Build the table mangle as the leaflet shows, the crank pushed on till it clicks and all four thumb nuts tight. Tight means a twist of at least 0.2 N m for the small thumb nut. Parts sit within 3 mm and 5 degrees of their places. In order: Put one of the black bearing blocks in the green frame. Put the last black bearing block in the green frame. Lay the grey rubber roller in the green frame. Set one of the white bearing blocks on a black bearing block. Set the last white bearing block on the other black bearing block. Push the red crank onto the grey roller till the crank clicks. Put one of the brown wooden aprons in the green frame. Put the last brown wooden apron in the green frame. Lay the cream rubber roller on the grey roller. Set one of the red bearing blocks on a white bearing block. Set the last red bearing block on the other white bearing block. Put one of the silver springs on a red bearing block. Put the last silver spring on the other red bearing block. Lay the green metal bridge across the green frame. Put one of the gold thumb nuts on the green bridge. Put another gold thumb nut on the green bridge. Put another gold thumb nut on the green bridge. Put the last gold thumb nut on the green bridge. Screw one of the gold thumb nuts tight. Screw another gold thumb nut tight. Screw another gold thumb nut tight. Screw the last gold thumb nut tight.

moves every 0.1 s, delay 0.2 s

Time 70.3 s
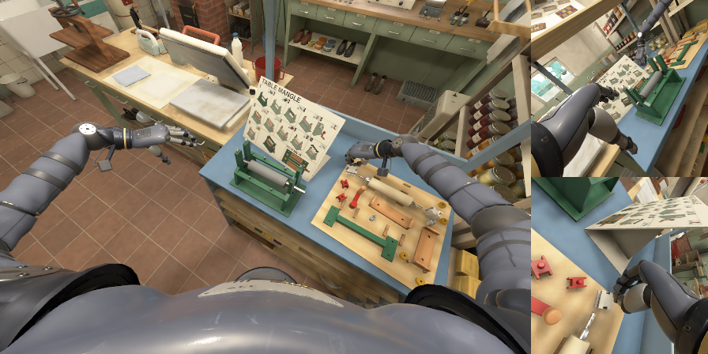C559 R591664367517597514418507556000t516544620i521557624m504557624r487557622l472559609e612590275 L427623351541590515416544468096t515512623i521394624m504394625r487393622l472396602e369586263

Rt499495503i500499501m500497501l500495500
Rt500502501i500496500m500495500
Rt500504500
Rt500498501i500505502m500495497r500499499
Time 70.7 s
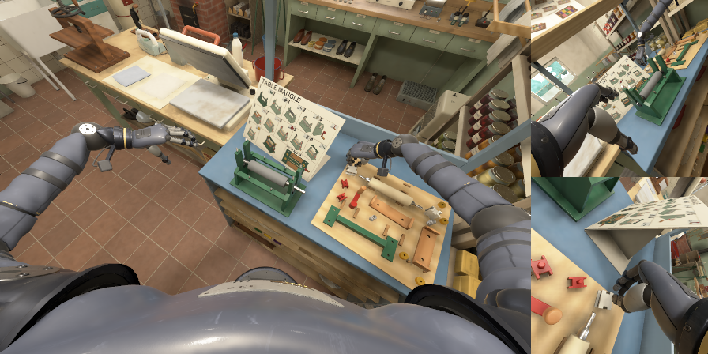C559 R591664367517597514418507556002t515538624i521556625m504553626r487551622l472554609e612590275 L427623351541590515416544468096t515512623i521394624m504394625r487393622l472396602e369586263

Rt499481503i499523504m501489484r502491491l502496498
Rt500464502i497538502m502487465r503483472l508486486
Rt500457499i496537498m502495457r503487455l509482466
Rt501467497i495525496m501503467r501497458l504490458
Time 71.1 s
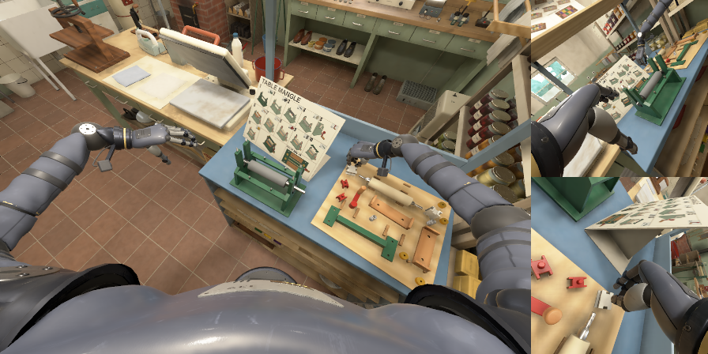C559 R591664367517597514418507556020t514523627i520576629m505540608r489541611l476548605e612590275 L427623351541590515416544468096t515512623i521394624m504394625r487393622l472396602e369586263

Rt501479496i497516496l499500469
Rl499503485
Rm500501498
Rr500502497l500501496
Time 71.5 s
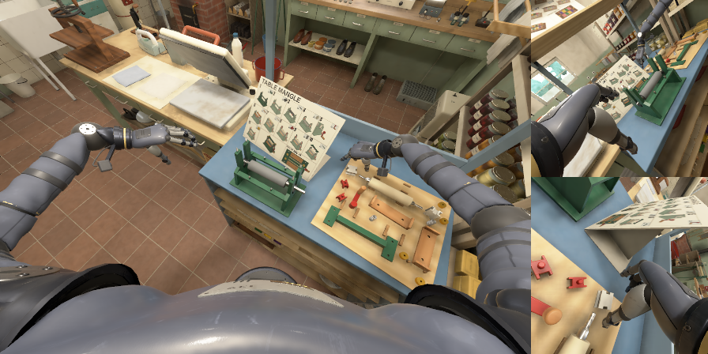C559 R591664367517597514418507556068t515489624i516602625m506543576r490538569l479538563e612590275 L427623351541590515416544468096t515512623i521394624m504394625r487393622l472396602e369586263

R500500501500502499500t500508501i500491501
R500500504501508498500t499511501i499488501
R500500507503514495500t499515501i499489500
R500499509505520493500t500512500
